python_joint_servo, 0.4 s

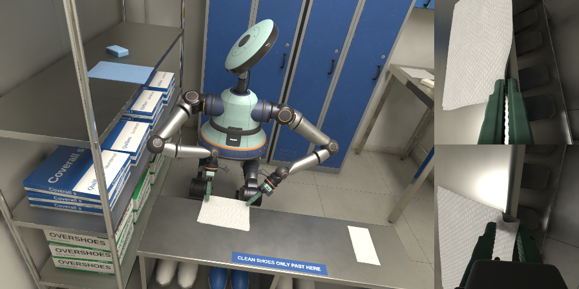R joints 65 29 -115 131 -161 91 23, 322 -91 465, 52 1 -85, -85 0 -52, 25. L joints 19 65 -69 127 -153 23 -28, 326 114 465, 42 -64 -65, -84 0 -54, 3. Torso joints 20. Camera 1379 -42 1541, -82 -2 -58, -10 99 9
right.servo_j([1.135, 0.505, -2.005, 2.281, -2.805, 1.580, 0.404])
right.gripper.move(0.025)
left.servo_j([0.333, 1.142, -1.198, 2.208, -2.671, 0.403, -0.487])
left.gripper.move(0.003)
torso.move(0.020)

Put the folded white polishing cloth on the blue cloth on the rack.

right.servo_j([1.145, 0.474, -1.974, 2.260, -2.767, 1.589, 0.393])
right.gripper.move(0.026)
left.servo_j([0.336, 1.141, -1.200, 2.207, -2.667, 0.406, -0.488])
left.gripper.move(0.000)
